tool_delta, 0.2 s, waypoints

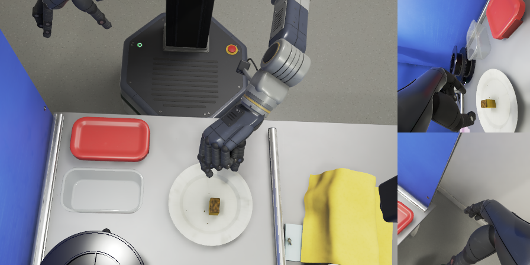R -189 688 498, 9 99 -7, -99 8 -13, 96, tips 15 -12 123, 21 106 124, 4 106 125, -13 107 122, -28 104 102. L 105 773 240, 6 78 -62, 93 18 32, 24, tips 15 -19 124, 16 -72 125, 6 -43 73, -10 -40 66, -21 -39 59. Camera 877, 7 92 38, 100 -8 0

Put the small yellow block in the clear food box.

R500500500 L503500513509491525498t500500500i500498501m500500501r500500500l500500500
